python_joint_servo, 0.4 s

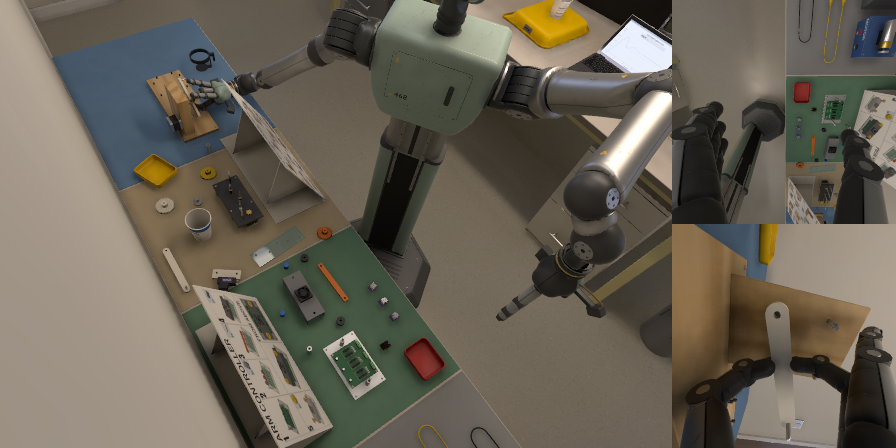R joints -44 21 46 53 10 56 34, 74 -792 945, 82 -57 1, 17 25 95, 14, tips 0 -18 129, 23 88 140, 0 14 130, -23 100 131. L joints 144 35 -144 85 -78 43 -96, 559 363 1327, 0 0 -100, 77 -63 0, 126, tips 0 76 145, 23 -74 147, 0 -74 147, -23 -74 147. Torso joints 899. Base. Camera 1077 73 2160, -52 -14 -84, -38 92 8
right.servo_j([-0.776, 0.368, 0.810, 0.923, 0.170, 0.981, 0.597])
right.gripper.move(0.014)
right.move_thumb(0.000, -0.018, 0.129)
right.move_index(0.023, 0.088, 0.140)
right.move_middle(0.000, 0.014, 0.130)
right.move_ring(-0.023, 0.100, 0.131)
left.servo_j([2.510, 0.610, -2.517, 1.476, -1.367, 0.747, -1.675])
left.gripper.move(0.126)
left.move_thumb(0.000, 0.076, 0.145)
left.move_index(0.023, -0.074, 0.147)
left.move_middle(0.000, -0.074, 0.147)
left.move_ring(-0.023, -0.074, 0.147)
torso.move(0.899)
base.move(0.000, 0.000, 0.000)

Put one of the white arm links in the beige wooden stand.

right.servo_j([-0.774, 0.371, 0.809, 0.924, 0.170, 0.976, 0.596])
right.gripper.move(0.000)
right.move_thumb(0.000, -0.006, 0.122)
right.move_index(0.023, 0.094, 0.136)
right.move_middle(0.000, -0.009, 0.113)
right.move_ring(-0.023, 0.102, 0.130)
